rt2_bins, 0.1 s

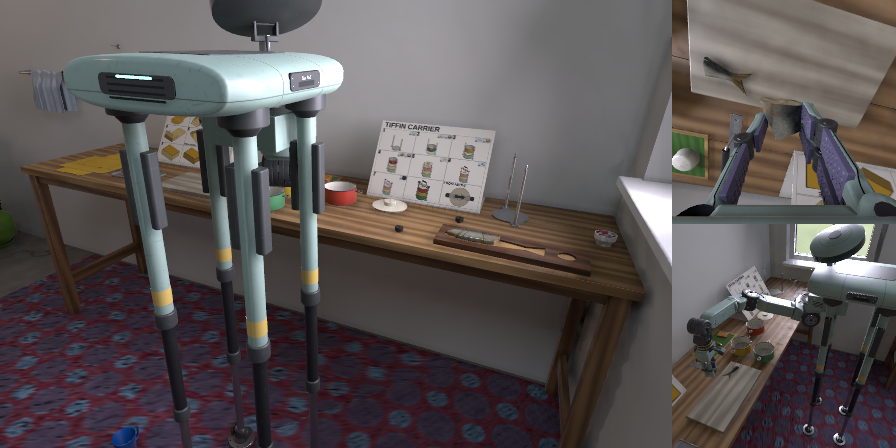R 555 513 149, 1 1 -100, -22 97 1, 38. Base. Camera -757 -588 548, 84 37 -40, 41 -91 2

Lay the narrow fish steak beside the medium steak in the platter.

0 127 109 128 128 129 120 183 128 128 128
